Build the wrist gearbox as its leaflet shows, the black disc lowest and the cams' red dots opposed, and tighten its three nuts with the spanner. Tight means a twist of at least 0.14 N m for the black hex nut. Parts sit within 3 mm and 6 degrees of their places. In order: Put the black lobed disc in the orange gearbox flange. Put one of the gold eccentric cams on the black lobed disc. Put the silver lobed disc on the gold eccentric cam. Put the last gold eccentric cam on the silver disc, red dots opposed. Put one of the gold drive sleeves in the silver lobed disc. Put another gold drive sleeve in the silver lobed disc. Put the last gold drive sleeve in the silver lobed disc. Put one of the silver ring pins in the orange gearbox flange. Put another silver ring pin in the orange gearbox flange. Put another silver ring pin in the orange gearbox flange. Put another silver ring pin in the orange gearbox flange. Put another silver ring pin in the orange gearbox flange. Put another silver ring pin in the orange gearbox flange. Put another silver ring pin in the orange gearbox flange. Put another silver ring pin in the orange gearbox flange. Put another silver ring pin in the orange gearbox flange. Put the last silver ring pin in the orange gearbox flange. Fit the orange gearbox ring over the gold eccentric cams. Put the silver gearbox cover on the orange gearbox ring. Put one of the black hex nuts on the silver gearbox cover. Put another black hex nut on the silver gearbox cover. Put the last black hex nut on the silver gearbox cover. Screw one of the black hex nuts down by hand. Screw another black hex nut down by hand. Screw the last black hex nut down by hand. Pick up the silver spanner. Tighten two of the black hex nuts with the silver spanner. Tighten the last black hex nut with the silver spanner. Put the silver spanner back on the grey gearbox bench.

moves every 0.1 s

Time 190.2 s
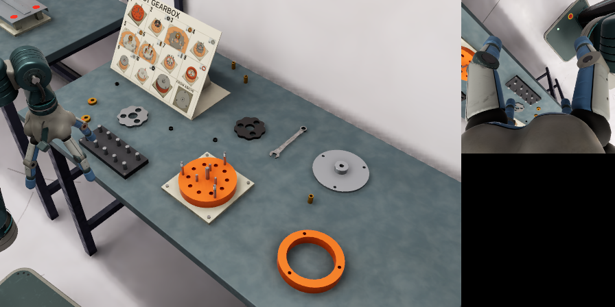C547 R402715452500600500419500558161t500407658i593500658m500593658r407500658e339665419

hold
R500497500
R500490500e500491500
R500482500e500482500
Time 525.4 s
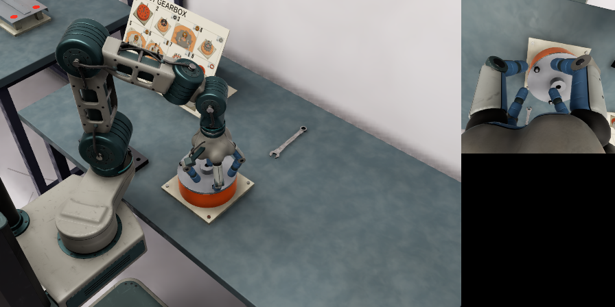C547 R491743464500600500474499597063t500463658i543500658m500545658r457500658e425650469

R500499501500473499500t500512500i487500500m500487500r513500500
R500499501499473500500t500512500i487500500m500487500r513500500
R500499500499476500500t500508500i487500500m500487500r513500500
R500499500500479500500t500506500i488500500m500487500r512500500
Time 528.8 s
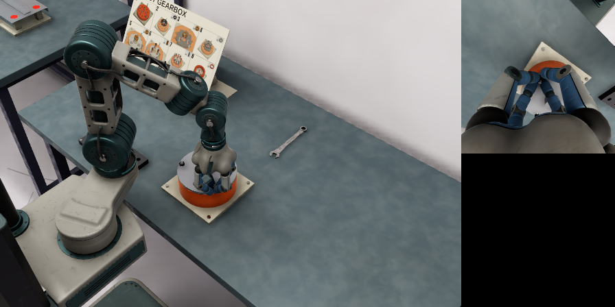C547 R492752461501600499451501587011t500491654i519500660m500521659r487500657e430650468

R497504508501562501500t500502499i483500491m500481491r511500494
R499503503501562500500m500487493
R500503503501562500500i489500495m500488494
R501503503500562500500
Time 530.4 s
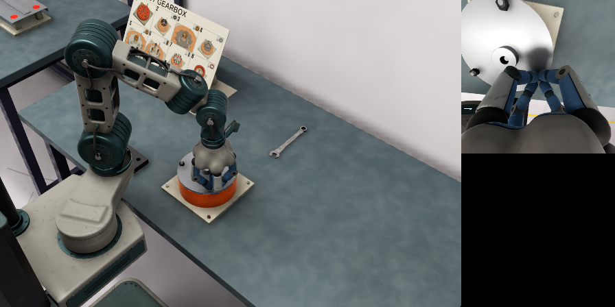C547 R491752464500600500508500400008t500490655i513500657m500517658r486500657e430650469

R499502497500562500500i489497495r512497494
R499502497500563500500i489497495r512497494
R498503498500563501500i490497495r512497494
R497503500500562501500i493497496m499485492r514497493
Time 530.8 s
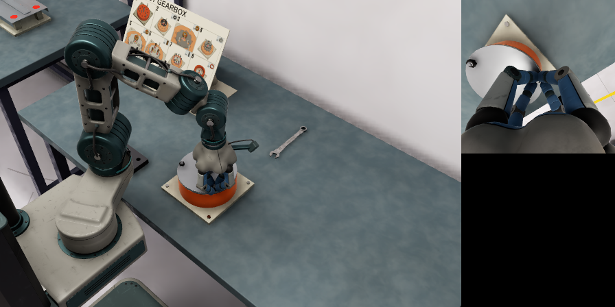C547 R492752462501600500427501432011t500490654i508500655m500520660r483500658e430650469

R497504503500558501500t500503499i498498499m499488494r513498494
R496504507501537501500t500501500i501499501m500496498r509499497
R498504503500516501500t500499500i503500501m500507503r500500499
Rt500496500i504500500m500508502r496500500
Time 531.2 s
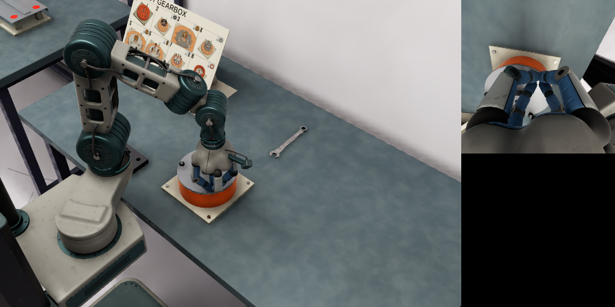C547 R492752462501600500402501480008t500490655i510500655m500516658r483500658e429650469

Rt500497500i503500500
hold
Rm500506502
Rm500507503
Rm500508503
Rm500509504r498500501
Rm500510504
Rm500511504r498500501
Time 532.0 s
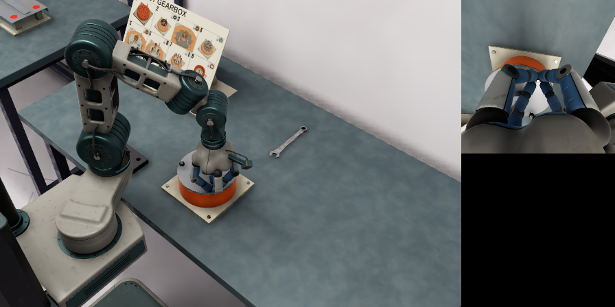C547 R492752463500600500402500480013t500487655i514500656m500518658r481500658e430650469

R498502501501487500500m500512504r498500501
R498500501501463500500m500513505
R499499500500446500500m500513505
R499500500500440500500r500500499
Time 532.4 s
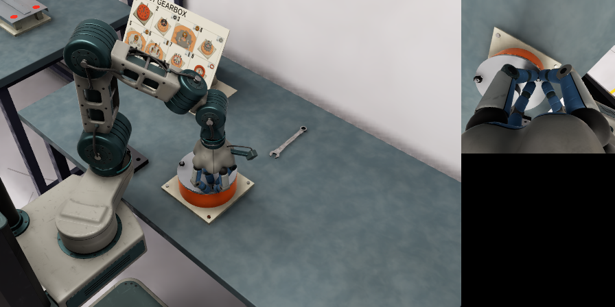C547 R491752463500600500414500448019t500486655i514500656m500524660r480500658e429650469

R500501500500439500500r501500500
R500501500500439500500i498500499m500498499
R499500500500439500500t500501500m500493497
R499500500500439500500m500492497
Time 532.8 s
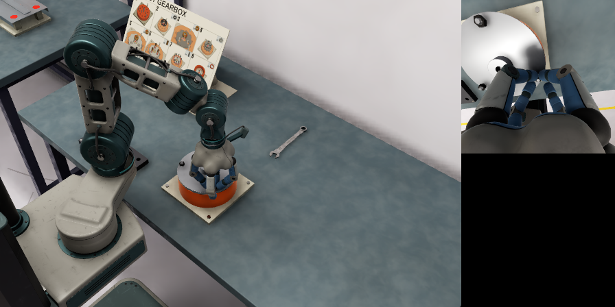C547 R491752463500600500498500400023t500486655i514500656m500529662r480500658e429650468

R500500500500439500500
R500501500500439500500
R500501500500439500500e501501503
R500500499500439500500
